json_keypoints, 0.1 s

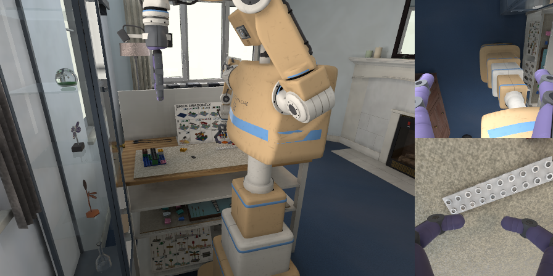R -34 -581 50, 0 0 -100, -93 37 -1, 42, tips 0 -30 130, 0 28 130. L 397 182 545, 4 0 -100, 0 -100 0, 126, tips 0 75 146, 0 -74 147. Base. Camera 419 797 641, -22 -91 -35, -97 24 -1
{"right": {"points": [-34.0, -580.8, 169.8, -4.9, -592.7, 50.0, -62.2, -570.0, 49.7], "thumb": [0.0, -30.5, 130.0], "index": [0.0, 27.8, 130.0]}, "left": {"points": [391.6, 182.4, 664.6, 396.9, 109.4, 544.7, 396.9, 255.5, 544.8], "thumb": [0.0, 74.5, 146.0], "index": [0.0, -74.1, 146.5]}, "base": [0.0, 0.0, 0.000]}

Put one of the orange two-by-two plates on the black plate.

{"right": {"points": [-41.3, -581.8, 168.7, -11.6, -594.3, 48.7, -70.9, -569.9, 48.6], "thumb": [0.0, -30.2, 129.8], "index": [0.0, 30.4, 130.6]}, "left": {"points": [391.7, 182.5, 664.7, 397.0, 109.4, 544.8, 397.0, 255.5, 544.9]}, "base": [0.1, 0.0, 0.000]}
